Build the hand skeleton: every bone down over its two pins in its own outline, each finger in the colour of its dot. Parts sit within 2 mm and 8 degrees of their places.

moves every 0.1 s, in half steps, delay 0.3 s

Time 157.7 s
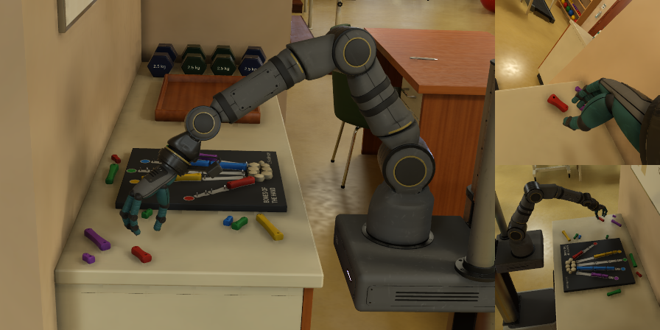C521 R459654567495600497417494445030t512518605i518560606m503561605e550576609

hold
hold
hold
hold
hold
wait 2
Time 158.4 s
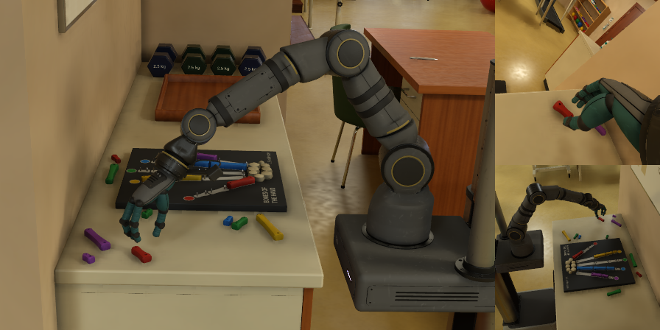C521 R459655564495600495422494437030t512518605i518560606m503561605e547578611

R493504498502502499500t500502500i500498500m500498500
R488508493
R485516492
R485520492
R491524496
R495526497
R499524498
R500520500
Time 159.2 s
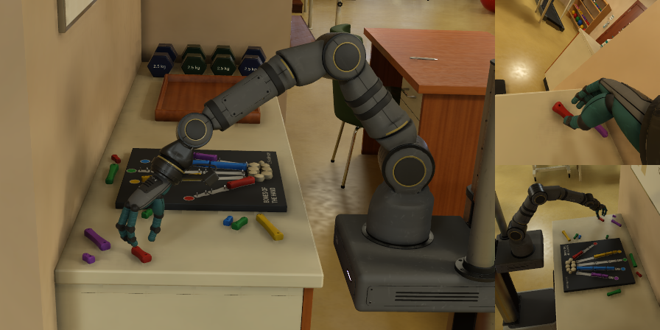C521 R457657563496600496422495438026t513520605i518559606m504559605e545579609

R498514501
R499510502
hold
hold
hold
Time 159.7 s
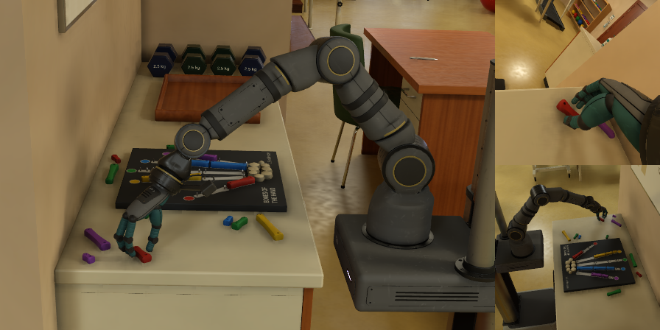C521 R457662562496600496422494438026t513520605i518558606m504559605e543581609

R501502502t500504500i500496500m500497500
Rt500506500i500494500m500495500
Rt500506500i500494500m500495500
Rt500507500i500494500m500495500
Rt500507500i500494500m500495500
Rt500507500i500494500m500495500
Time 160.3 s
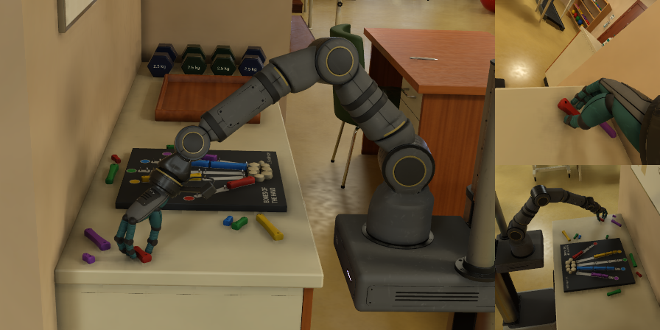C521 R457663562496600496422494438021t513522605i518556606m504556605e542582609

Rt500504499i499497499m500499500
Rt501508497i499495498m500499499
Rt501512496i499493497m500497498
Rt501514495
Rt501513496
Rt501512496
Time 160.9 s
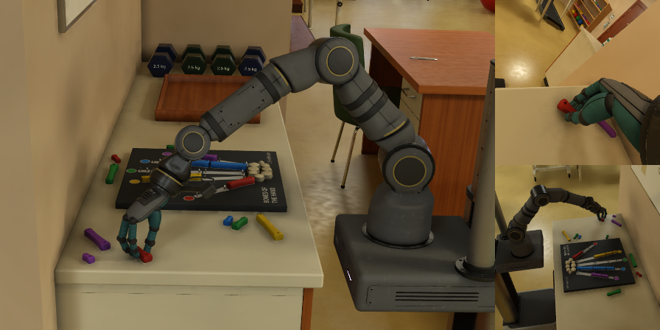C521 R457663562496600496422494438012t512527606i518550606m503552606e542581609

R498496501i500492497
R498490501
R498478501
R500470500
R501462502
R501460504499500498500
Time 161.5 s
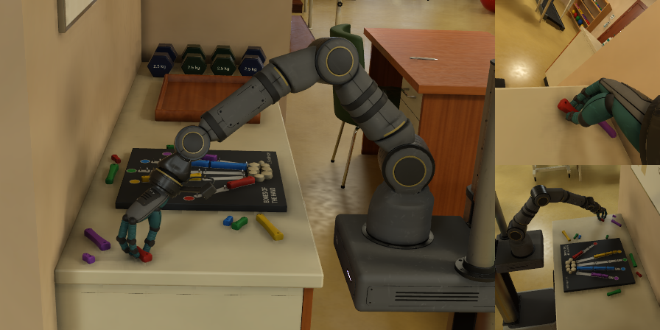C521 R457663562496600496422494438010t512528605i518550606m503552605e542581609

R506466513499494498500
R511478524499486498500
R519488540500476500500
R523492554500468500500
R528492565500462500500
